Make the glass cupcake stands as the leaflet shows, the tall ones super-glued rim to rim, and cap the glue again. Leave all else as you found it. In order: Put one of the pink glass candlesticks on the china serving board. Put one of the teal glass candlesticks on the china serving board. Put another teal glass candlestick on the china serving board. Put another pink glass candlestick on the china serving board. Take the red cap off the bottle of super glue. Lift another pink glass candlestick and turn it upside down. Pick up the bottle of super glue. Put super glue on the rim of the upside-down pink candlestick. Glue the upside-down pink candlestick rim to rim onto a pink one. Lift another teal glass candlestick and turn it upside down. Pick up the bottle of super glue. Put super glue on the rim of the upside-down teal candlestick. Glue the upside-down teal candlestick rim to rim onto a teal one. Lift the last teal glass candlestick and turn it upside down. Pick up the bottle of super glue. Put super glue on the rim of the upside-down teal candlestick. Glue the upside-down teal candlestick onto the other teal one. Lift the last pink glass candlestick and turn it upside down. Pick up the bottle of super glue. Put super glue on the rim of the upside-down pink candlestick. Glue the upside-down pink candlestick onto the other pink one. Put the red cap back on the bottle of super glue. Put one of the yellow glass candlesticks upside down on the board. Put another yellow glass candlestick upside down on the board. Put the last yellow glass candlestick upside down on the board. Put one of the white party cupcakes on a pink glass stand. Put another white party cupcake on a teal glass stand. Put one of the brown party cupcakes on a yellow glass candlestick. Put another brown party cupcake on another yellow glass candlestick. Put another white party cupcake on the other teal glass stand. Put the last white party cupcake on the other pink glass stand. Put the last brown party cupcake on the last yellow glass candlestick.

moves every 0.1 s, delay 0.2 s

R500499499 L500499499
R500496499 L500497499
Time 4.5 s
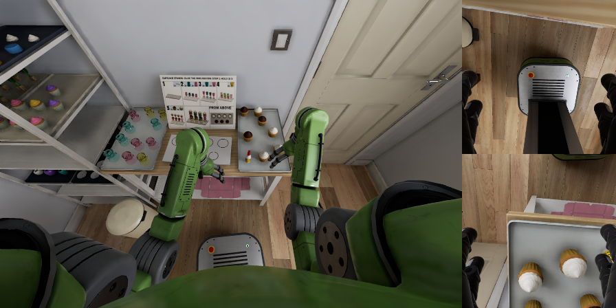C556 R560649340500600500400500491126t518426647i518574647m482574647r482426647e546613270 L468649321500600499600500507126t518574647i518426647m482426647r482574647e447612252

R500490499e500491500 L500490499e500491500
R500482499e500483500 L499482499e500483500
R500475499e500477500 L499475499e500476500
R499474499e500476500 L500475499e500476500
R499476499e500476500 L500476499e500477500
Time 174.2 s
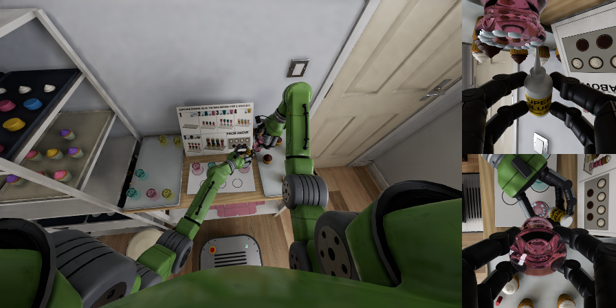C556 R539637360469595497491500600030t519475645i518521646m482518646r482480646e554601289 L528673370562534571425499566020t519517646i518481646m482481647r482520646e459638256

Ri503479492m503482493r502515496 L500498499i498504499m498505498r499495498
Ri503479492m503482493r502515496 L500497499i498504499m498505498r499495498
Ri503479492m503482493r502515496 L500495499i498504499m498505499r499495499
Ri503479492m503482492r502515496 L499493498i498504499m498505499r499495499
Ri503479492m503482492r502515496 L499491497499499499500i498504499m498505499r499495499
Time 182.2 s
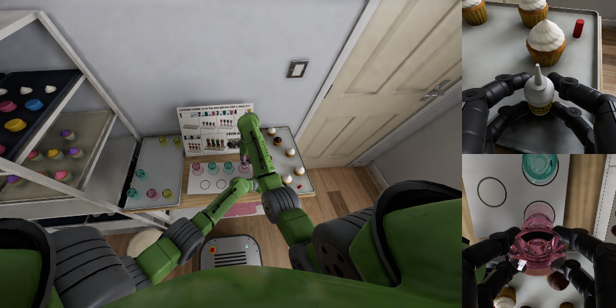C556 R523668358502600501491500600030t519475645i518521646m482518646r482480646e542619285 L561695337576558530532507406014t519515646i518485645m482482646r482520646e469627262

Ri504479492m504482492r502515496
Ri504479492m504482492r502515496 Lt500501500i500499500m500503499r500498499
Ri504479492m504482492r502515496 Lt500507501i500493501m500496500r500503500
Ri504479492m504482492r502515496 Lt500515501i500485502m500487501r500510501
Ri504479492m504482492r502515496 Lt500517500i500483501m500484500r500513500
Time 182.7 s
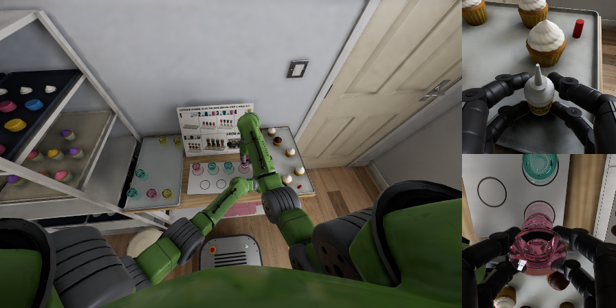C556 R523668358502600501491499600030t519475645i518521646m482518646r482480646e542619285 L562695337576558530532507406018t519517646i518483645m482482646r482521646e469627262

Ri504479491m504482492r502515496 Lt500512500i500487501m500487500
Ri504479491m504482492r502515496
Ri504479492m504482492r502515496 Li500497500
Ri504479492m504482492r502515496
Ri504479492m504482492r502515496
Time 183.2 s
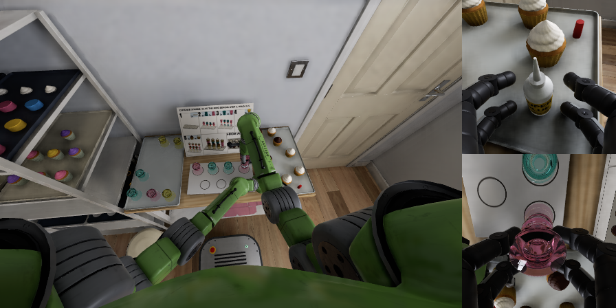C556 R523668358502600501491499600030t519475645i518521646m482518646r482480646e542619285 L562695337576558530532507406051t519533647i518466647m482466647r482534646e469627262

Ri504479492m504482493r502515496
Ri504479492m504482493r502515496
Ri504479492m504482492r502515496
Ri504479492m504482492r502515496
Ri504479492m504482492r502515496
R500500499i504479492m504482492r502515496
R500501499i504479492m504482492r502515496
R500502500i504479492m504482492r502515496
R500503500i504479492m504482492r502515496
R500503499i504479492m504482492r502515496
R499501499i504479492m504482492r502515496
R499501499i504479492m504482492r502515496
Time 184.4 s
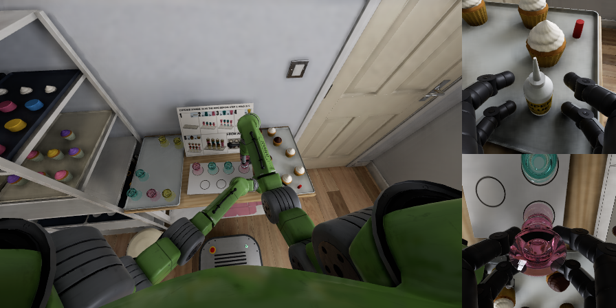C556 R523670358502600501491500600030t519475645i518521646m482518646r482480646e542619285 L562695337576558530532507406051t519533647i518466647m482466647r482534646e469627262

Ri504479492m504482492r502515496
R500501499i504479492m504482492r503515496
R500501499i504479492m504482492r503515496
R500501499i504479492m504482492r503515496
R500501499i504479492m504482492r503515496
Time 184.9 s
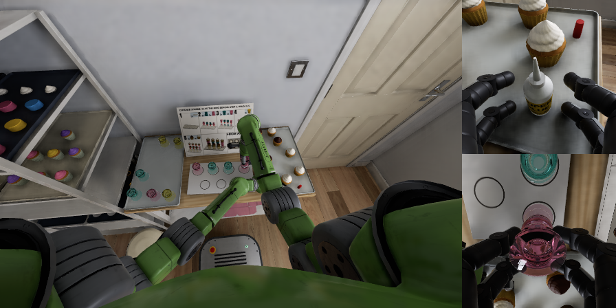C556 R523671358502600501491500600030t519475645i518521646m482518646r482480646e542620285 L562695337576558530532507406051t519533647i518466647m482466647r482534646e469627262

R499501499i504479492m504482492r503515496
R499501499i504479492m504482492r503515496
Ri504479492m504482492r503515496
R500500499i504479492m504482492r503515496
Ri504479492m504482492r503515496
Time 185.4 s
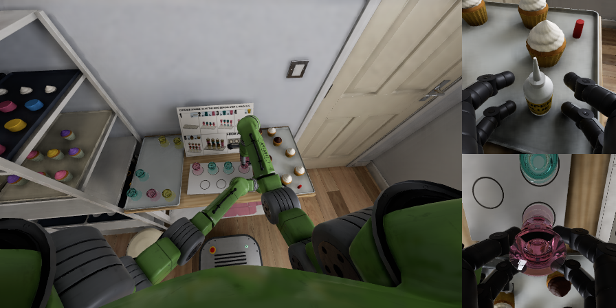C556 R523673358502600501491500600030t519475645i518521646m482518646r482480646e542620285 L562695337576558530532507406051t519533647i518466647m482466647r482534646e469627262

Ri504479492m504482492r503515496
Ri504479492m504482492r503515496
Ri504479492m504482492r503515496
Ri504479492m504482492r503515496
R500501499i504479492m504482493r503515496
Ri504479492m504482493r503515496
Ri504479492m504482492r503515496
Ri504479492m504482492r503515496
R500502499i504479492m504482492r503515496
Ri504479492m504482492r503515496
Ri504479492m504482493r503515496
R500501499i504479492m504482493r503515496
Ri504479492m504482493r503515496
Ri504479492m504482492r503515496
Ri504479492m504482492r503515496
Ri504479492m504482492r503515496
Ri504479492m504482493r503515496
Ri504479492m504482493r503515496
Ri504479492m504482493r503515496
Ri504479492m504482492r503515496
Ri504479492m504482492r503515496
Ri504479492m504482492r503515496
Ri504479492m504482493r503515496
Ri504479492m504482493r503515496
Ri504479492m504482493r503515496
Ri504479492m504482492r503515496
Ri504479492m504482492r503515496
Ri504479492m504482492r503515496
Ri504479492m504482493r503515496
Ri504479492m504482493r503515496
Ri504479492m504482493r503515496
Ri504479492m504482492r503515496
Ri504479492m504482492r503515496
Ri504479492m504482492r503515496
Ri504479492m504482493r503515496
Ri504479492m504482493r503515496
Ri504479492m504482493r503515496
Ri504479492m504482492r503515496
Ri504479492m504482492r503515496
Ri504479492m504482492r503515496
Ri504479492m504482493r503515496
Ri504479492m504482493r503515496
Ri504479492m504482493r503515496
Ri504479492m504482492r503515496
Ri504479492m504482492r503515496
Ri504479492m504482492r503515496
Ri504479492m504482493r503515496
Ri504479492m504482493r503515496
Ri504479492m504482493r503515496
Ri504479492m504482492r503515496
Ri504479492m504482492r503515496
R500502499i504479492m504482492r503515496
Ri504479492m504482493r503515496
R500501499i504479492m504483493r503515496
Ri504479492m504483493r503515496
Ri504479492m504482493r503515496
R500502499i504479492m504482493r503515496
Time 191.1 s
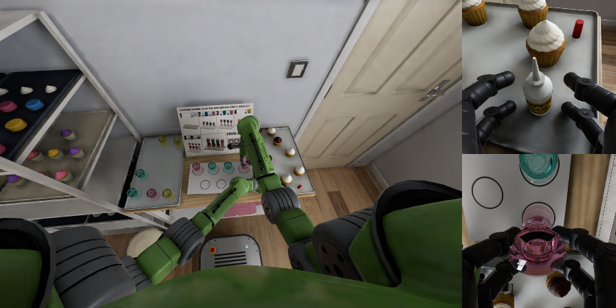C556 R523673359502600501491499600030t519475645i518521645m482518646r482480646e543620286 L562695337576557530532508406051t519533647i518466647m482466647r482534646e469627262

Ri504479492m504483493r503515496
R500501499i504479492m504483493r503515496
Ri504479492m504483493r503515496
Ri504479492m504482493r503515496
R500502499i504479492m504482493r503515496
Ri504479492m504483493r503515496
R500501499i504479492m504483492r503515496
Ri504479492m504483492r503515496
Ri504479492m504483493r503515496
R500502499i504479492m504483493r503515496
Ri504479492m504483493r503515496
R500501499i504479492m504483493r503515496
Ri504479492m504483493r503515496
Ri504479492m504483493r503515496
Ri504479492m504483493r503515496
R500502499i504479492m504483493r503515496
Ri504479492m504483493r503515496
R500501499i504479492m504483493r503515496
Ri504479492m504483493r503515496
Ri504479492m504483493r503515496
R500502499i504479492m504483493r503515496
Ri504479492m504483493r503515496
R500501499i504479492m504483493r503515496
Ri504479492m504483493r503515496
Ri504479492m504483493r503515496
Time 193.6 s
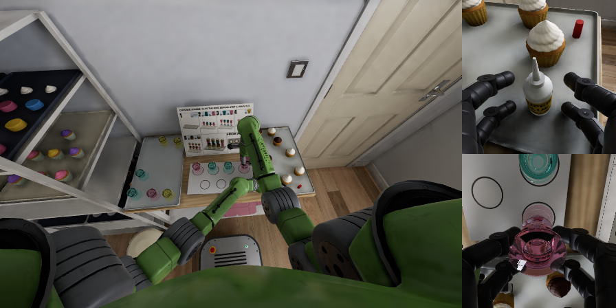C556 R523673359502600501491499600030t519475645i518521645m482518646r482480645e543620286 L562695337576557530532508406051t519533647i518466647m482466647r482534646e469627262

R500502499i504479492m504483493r503515496
Ri504479492m504483493r503515496
Ri504479492m504483493r503515496
R500501499i504479492m504483493r503515496
Ri504479492m504483493r503515496
Ri504479492m504483493r503515496
R500502499i504479492m504483493r503515496
Ri504479492m504483493r503515496
R500501499i504479492m504483493r503515496
Ri504479492m504483493r503515496
Ri504479492m504483493r503515496
R500502499i504479492m504483493r503515496
Ri504479492m504483493r503515496
Ri504479492m504483493r503515496
R500501499i504479492m504483493r503515496
Ri504479492m504483493r503515496
Ri504479492m504483493r503515496
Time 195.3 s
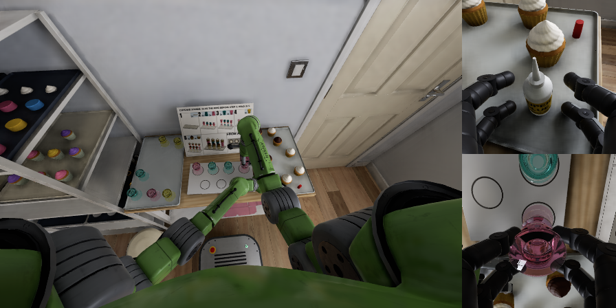C556 R516675355502600501490499599030t519475645i518521645m482518646r482480645e536623282 L554698333576558531533507406051t519533647i518466647m482466647r482534646e462629257

R500502499i504479492m504483493r503515496
Ri504479492m504483493r503515496
Ri504479492m504483493r503515496
R500501499i504479492m504483493r503515496
Ri504479492m504483493r503515496
Ri504479492m504483493r503515496
R500502499i504479492m504483493r503515496
Ri504479492m504483493r503515496
Ri504479492m504483493r503515496
R500501499i504479492m504483493r503515496
Ri504479492m504483493r503515496
Ri504479492m504483493r503515496
R500502499i504479492m504483493r503515496
Ri504479492m504483493r503515496
Ri504479492m504483493r503515496
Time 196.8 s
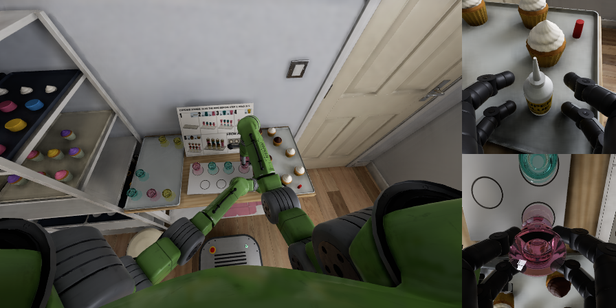C556 R523673359502600501491499600030t519475645i518521645m482518646r482480645e543620286 L562695337576557530532508406051t519533647i518466647m482466647r482534646e469627262

R500501499i504479492m504483493r503515496
Ri504479492m505483493r503515496
Ri504479492m505483493r503515496
R500502499i504479492m505483493r503515496
Ri504479492m505483493r503515496
Ri504479492m505483493r503515496
R500501499i504479492m505483493r503515496
Ri504479492m505483493r503515496
Ri504479492m505483493r503515496
R500502498i504479492m505483493r503515496
Ri504479492m505483493r503515496
Ri504479492m505483493r503515496
R500501499i504479492m505483493r503515496
Ri504479492m505483493r503515496
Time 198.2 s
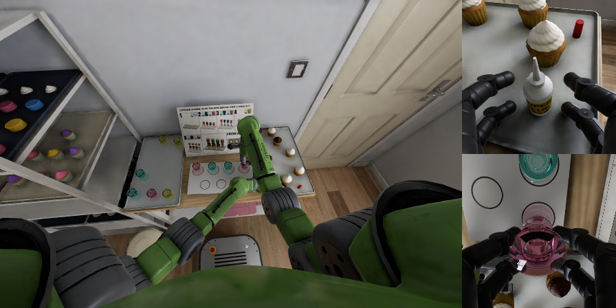C556 R523673359502600501491499600030t519475645i518521645m482518646r482480645e543620286 L562695337576557530532508406051t519533647i518466647m482466647r482534646e469627262

R500502499i504479492m505483493r503515496
Ri504479492m505483493r503515496
Ri504479492m505483493r503515496
Ri505479492m505483493r503515496
Ri505479492m505483493r503515496
Ri505479492m505483493r503515496
Ri505479492m505483493r503515496
Ri505479492m505483493r503515496
Ri505479492m505483493r503515496
Ri505479492m505483493r503515496
Ri505479492m505483493r503515496
Ri505479492m505483493r503515496
Ri505479492m505483493r503515496
Ri505479492m505483493r503515496
Ri505479492m505483493r503515496
Ri505479492m505483493r503515496
Ri505479492m505483493r503515496
Ri505479492m505483493r503515496
Ri505479492m505483493r503515496
Ri505479492m505483493r503515496
Ri505479492m505483493r503515496
Ri505479492m505483493r503515496
Ri505479492m505483493r503515496
Ri505479492m505483493r503515496
Ri505479492m505483493r503515496
Ri505479492m505483493r503515496
Ri505479492m505483493r503515496
Ri505479492m505483493r503515496
Ri505479492m505483493r502515496
Ri505479492m505483493r502515496
Ri505479492m505483493r502515496
Ri505479492m505483493r502515496
Ri505479492m505483493r502515496
Ri505479492m505483493r502515496
Ri505479492m505483493r502515496
Ri505479492m505483493r502515496
Ri505479492m505483493r502515496
Ri505479492m505483493r502515496
Ri505479492m505483493r502515496
Ri505479492m505483493r502515496
Ri505479492m505483493r502515496
Ri505479492m505483493r502515496
Ri505479492m505483493r502515496
Ri505479492m505483493r502515496
Ri505479492m505483493r502515496
Ri505479492m505483493r502515496
Rt499513496i505479492m505483493r502515496
Ri505479492m505483493r502515496
Ri505479492m505483493r502515496
Ri505479492m505483493r502515496
Ri505479492m505483493r502515496
Ri505479492m505483493r502515496
Ri505479492m505483493r502515496
Ri505479492m505483493r502515496
Ri505479492m505483493r502515496
Ri505479492m505483493r502515496
Ri505479492m505483493r502515496
Ri505479492m505483493r502515496
Ri505479492m505483493r502515496
Ri505479492m505483493r502515496
R499501498i505479492m505483493r502515496
R499500498i505479492m505483493r502515496
R499499498i505479492m505483493r502515496
Ri505479492m505483493r502515496
R500498499i505479492m505483493r502515496
R500497499i505479492m505483493r502515496
Ri505479492m505483493r502515496
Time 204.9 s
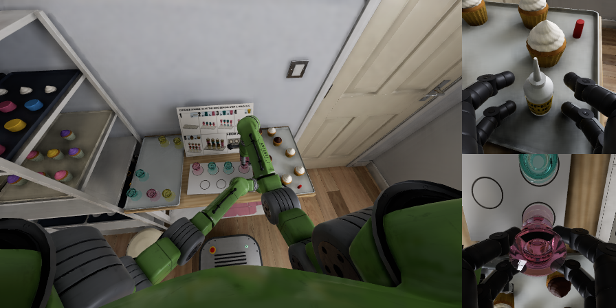C556 R523673358502600501491499600030t518475645i518521645m482518646r482480645e542620285 L561695337576558530532507406051t519533647i518466647m482466647r482534646e469627262

Ri505479492m505483493r502515496
Ri505479492m505483493r502515496
Ri505479492m505483493r502515496
Ri505479492m505483493r502515496
Ri505479492m505483493r502515496
Ri505479492m505483494r502515497
Ri505479492m505483494r502515497
Ri505479492m505483493r502515496
Ri505479492m505483493r502515496
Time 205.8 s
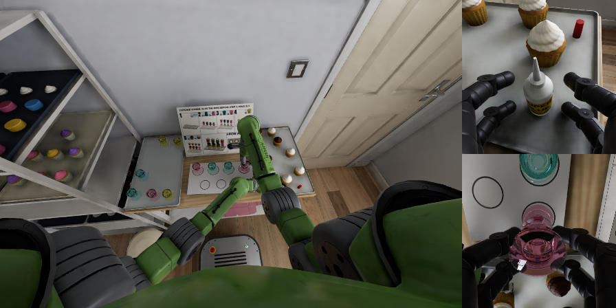C556 R523672359502600501491500600030t518475645i518521646m482518646r482480646e542620285 L562695337576558530532507406051t519533647i518466647m482466647r482534646e469627262

Ri505479492m505483493r502515496
Ri505479492m505483493r502515496
Ri505479492m505483493r502515496
R500499498i505479492m505483493r502515496
R500500498i505479492m505483493r502515496
Ri505479492m505483493r502515496
R499500499i505479492m505483493r502515496
R499501499i505479492m505483493r502515496
Ri505479492m505483493r502515496
R500499499i505479492m505483493r502515496
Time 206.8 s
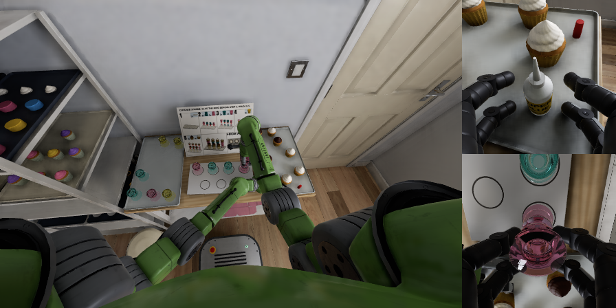C556 R523673359502600501491499600030t518475645i518521646m482518646r482480646e543620285 L562695337576558530532508406051t519533647i518466647m482466647r482534646e469627262

Ri505479492m505483493r502515496
Ri505479492m505483493r502515496
Ri505479492m505483493r502515496
Ri505479492m505483493r502515496
Ri505479492m505483493r502515496
Rt500510497i503484494m503487495r502511497
Rt500503499i501494498m501495498r501504499
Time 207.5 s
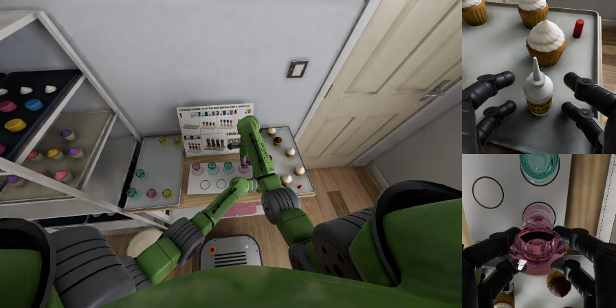C556 R523673358502600501491499600032t519473646i518522646m482519646r482479646e543620285 L562695337576558530532507406051t519533647i518466647m482466647r482534646e469627262

Rt500499500i500501500m500501500r500499500
Rt500499500m500501500
Rt500498500i500502500m500502500r500498500
Rt500498500i500503500m500502500r500497500
Rt500494500i500508501m500507500r500492501
Rt500487501i500516501m500519500r500482501
Rt500484501i500518501m500521500r500478501
Rt500490501i500512500m500515500r500486500
Rt500498500m500506500r500495500
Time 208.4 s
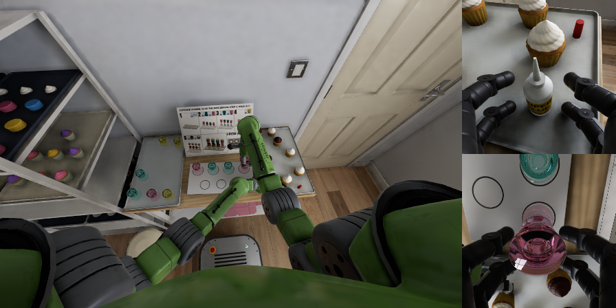C556 R523672358502600501491499600064t519458647i518538647m482538647r482461647e543620285 L561695337576558530532507406051t519533647i518466647m482466647r482534646e469627262

Ri500501500
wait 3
Le499505499
hold
hold
R500498499 L499498499
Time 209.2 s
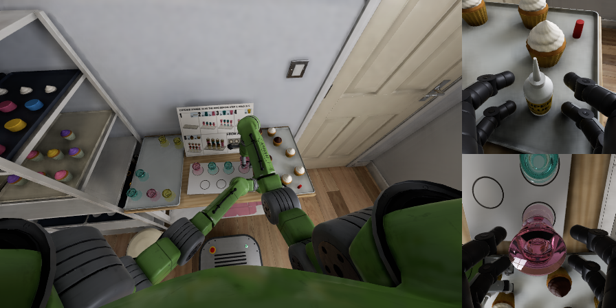C556 R523672359502600501491499600067t519458647i518541647m482541647r482459647e543621285 L562695337576557530532508406051t519533647i518466647m482466647r482534646e468628261

R500497499 L497497498
R500494499 L495494497
R500491499 L493492496
R499489499 L490490495
R499488499 L487488494
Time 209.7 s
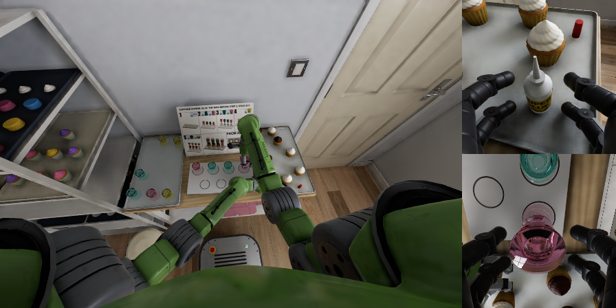C556 R523670358502600501491499600067t519458647i518541647m482541647r482459647e542619285 L560692336576558530532507406051t519533647i518466647m482466647r482534646e467626260

R499488499 L485484493
R500488499 L484482492
R500488499 L481479491
R501488499 L476478492499501501500
R501488499 L468482492
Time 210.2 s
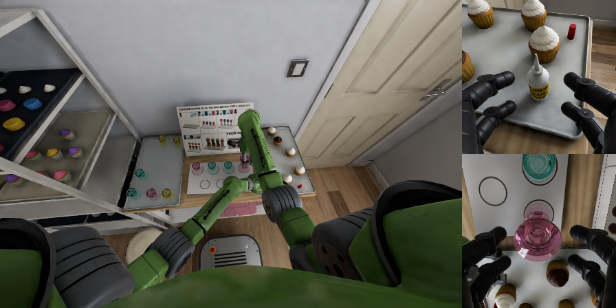C556 R523664359502600501491499600067t519458647i518541647m482541647r482459647e542616286 L553685333576558530532508406051t519533647i518466647m482466647r482534646e460624252

R501489499 L461486491498502502500
R502489500 L454490489497503503500
R503489500 L449491489497504503500
R503489500 L446493490496504503500
R503489499 L445494491496504504500
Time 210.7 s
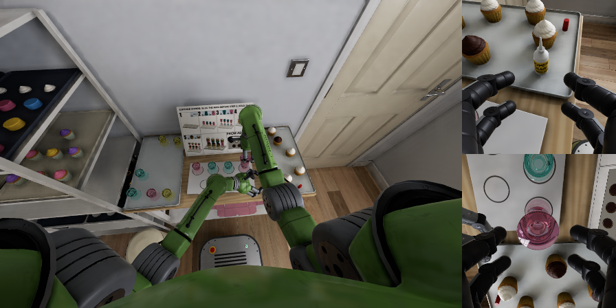C556 R524658359502600501491499600067t519458647i518541647m482541647r482459647e543613287 L533677328575561526529505404051t519533647i518466647m482466647r482534646e453620242

R502489499500500502500 L446495493496504505500
R502491498500500504500 L447496495497504506500
R501492498499500508500 L447495499497504507500
R498493497499500512500 L447495503497503508500
R497494495498500516500 L446495507498503510500
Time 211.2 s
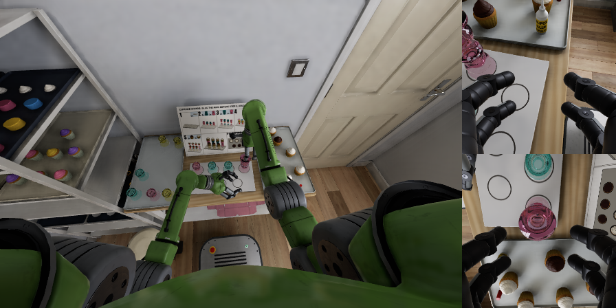C556 R525653359498600501491499600067t519458647i518541647m482541647r482459647e544610287 L504674325571568517522502402052t519533647i518466647m482466647r482534646e454617237

R496496494498500519500 L446495508498503511500
R496496494498500520500 L446495508498503511500
R500499499500500500500 L500499499500500500500
hold
hold
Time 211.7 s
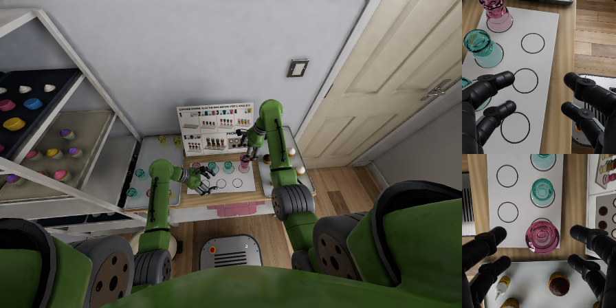C556 R523651357470595498491499600067t519458647i518541647m482541647r482459647e548610285 L477672328561579512518502402052t519533647i518466647m482466647r482534646e454614243

hold
hold
hold
Le500504500
hold
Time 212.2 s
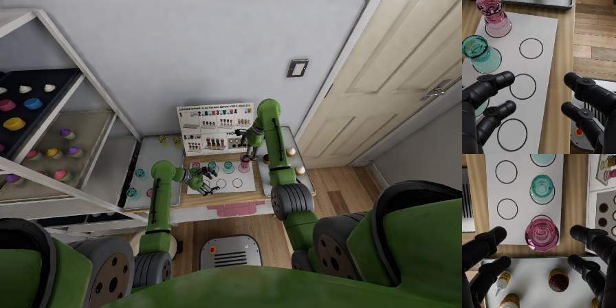C556 R523651357478597499491499600067t519458647i518541647m482541647r482459647e548609285 L484672327563576513518502402052t519533647i518466647m482466647r482534646e454615242

hold
hold
R500499498500500502500 L497499500
R499499498500500504500 L492498502500501501500
R498498497500500508500 L486496506500501503500
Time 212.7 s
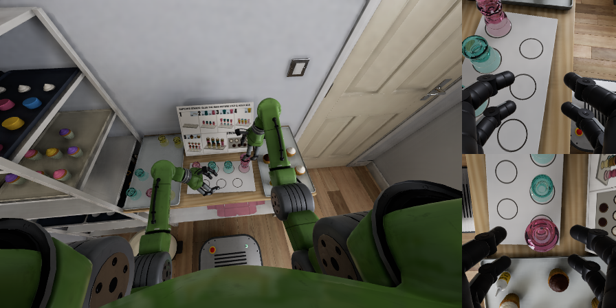C556 R523650357477597498491499600067t519458647i518541647m482541647r482459647e548609285 L484671327563576513518502402052t519533647i518466647m482466647r482534646e454615242

R498497496499500512500 L480494510499502504500
R497497495498500515500 L474492512499502505500
R496497494498500517500 L470492514499502505500
R496496494498500518500 L469492515499502506500
R496496494498500519500 L469492514498503506500
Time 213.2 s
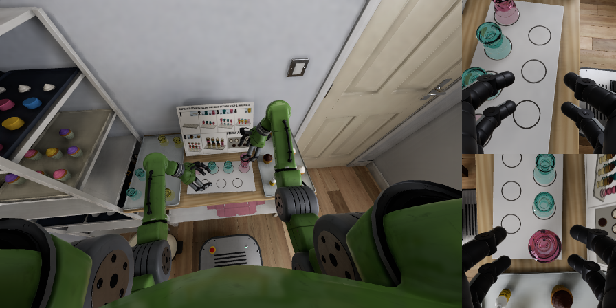C556 R521649355456590497491499600067t519458647i518541647m482541647r482459647e551610283 L472669333559580510515502401052t519533647i518466647m482466647r482534646e452613250

R500499498500500500500 L500500498500500500500
hold
R500499499
hold
hold
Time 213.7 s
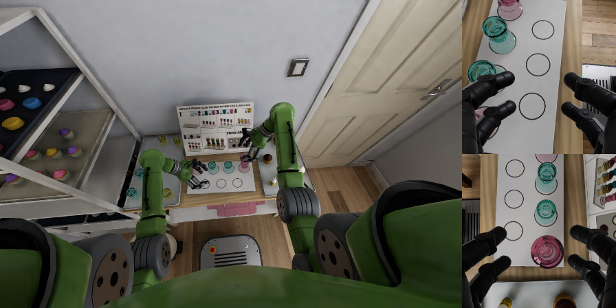C556 R521649355455589497491500600067t519458647i518541647m482541647r482459647e551610283 L471669333559580510515502401052t519533647i518466647m482466647r482534646e452613251

L500499502
L500498504
L499498509
L499498514
L499497519
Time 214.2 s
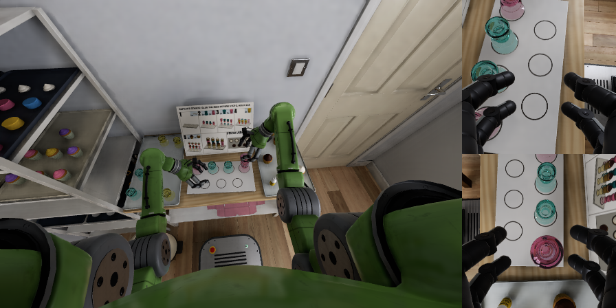C556 R521649355455589496491500600067t519458647i518541647m482541647r482459647e551610283 L471668335559580510515502401052t519533647i518466647m482466647r482534646e451613253

L499497521
L498497522
L498496522
L496496520
L494496518500500501500
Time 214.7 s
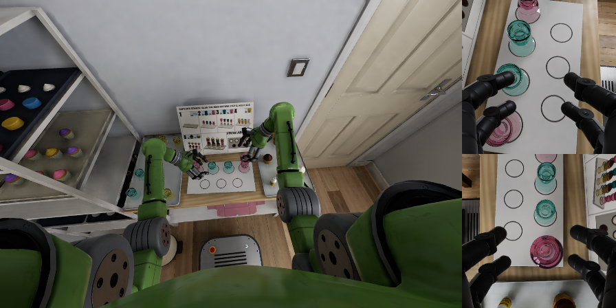C556 R521649355455589497491500600067t519458647i518541647m482541647r482459647e551610283 L470667346559580510515501401052t519533647i518466647m482466647r482534646e449612264

L488496515500500502500
R500499499500500501500e500499501 L481497513500500503500e493502516
R500499498500500502500 L474497509500500503500
R499499497500500504500 L469498505500501504500
R498498497499500508500 L467497502500501505500
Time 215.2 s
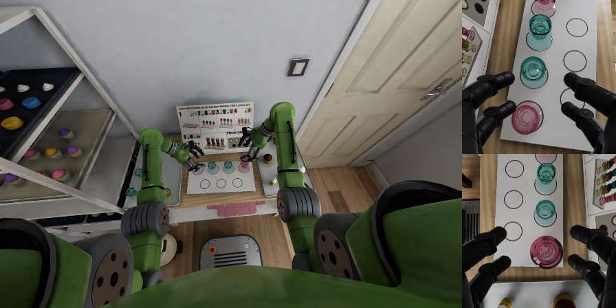C556 R521648355454589497492499600067t519458647i518541647m482541647r482459647e552609282 L462665355556582509514501401052t519533647i518466647m482466647r482534646e446611273

R497498496499500512500 L466498501499501505500
R497497494499500516500 L466497501499500505500
R496497493498500518500 L467497501499500505500
R496497493498500519500 L467497501499501505500
R496497493498500519500 L466497501499501506500
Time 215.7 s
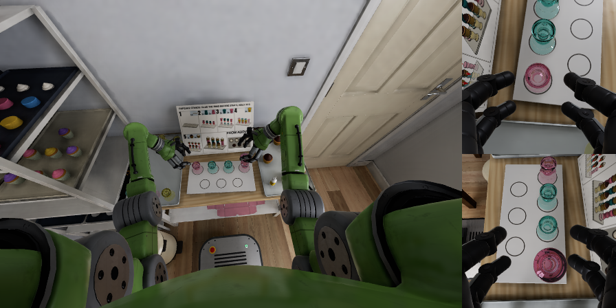C557 R517649352435576495491499600067t519458647i518541647m482541647r482459647e553613280 L443667355550586507513501401052t519533647i518466647m482466647r482534646e439611277

R496497494499499519500 L465498501499501506500
R496497494499499519500 L464500499499501507500
R495496494498500519500 L462501497500501508500
R495497494498500519500 L461502495500501509500
R495497493498500519500 L460503493499501510500
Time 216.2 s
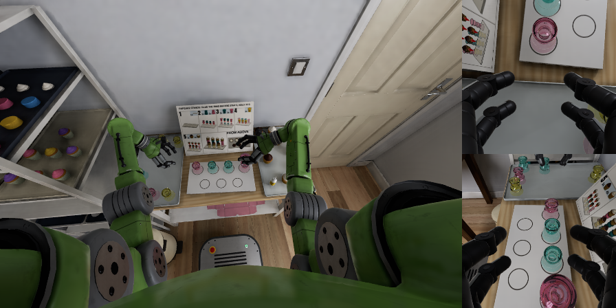C557 R514647349413549492491499600067t519458647i518541647m482541647r482459647e556615278 L423667355540591505511500401052t519533647i518466647m482466647r482534646e432608282

R496497493498500519500 L460503493499501511500
R495497494498500519500 L460503492499501512500
R495497495499500519500 L460503492499501512500
R496497495499500517500 L461505492499501511500
R497498495499500514500 L462506493499501512500
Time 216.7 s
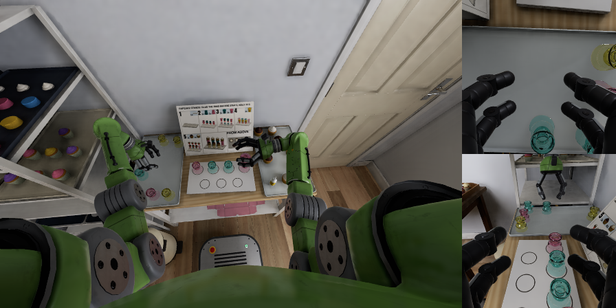C557 R511644346402516491491499600067t519458647i518541647m482541647r482459647e557618278 L401670351523597502509500400052t519533647i518466647m482466647r482534646e427608283

R497498496499500510500 L465510492499500512500
R498499497499500507500 L467514492499500512500
L473516493500500510500
L481516496500500508500
L489515497500500505500
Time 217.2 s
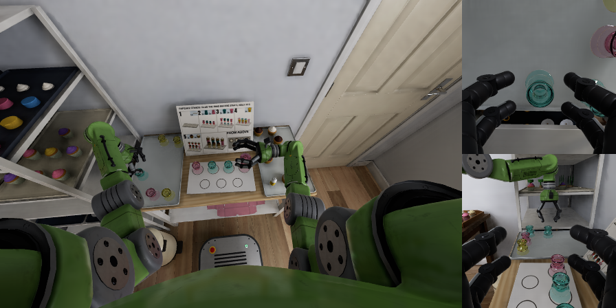C557 R509643345400500491491500600067t519458647i518541647m482541647r482459647e557620279 L382676348504600500508500400052t519533647i518466647m482466647r482534646e423612283

L495513498500500503500
L499508499
L501505500
hold
hold
